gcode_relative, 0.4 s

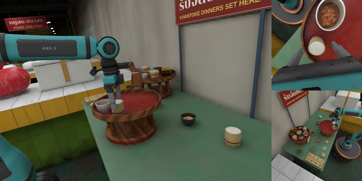R 444 -42 214, 0 0 -100, 57 82 0, 98. Base. Camera 233 -664 465, 42 85 -31, 87 -48 -13

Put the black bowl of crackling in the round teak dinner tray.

G91 G1 X56.0 Y-11.9 Z32.2
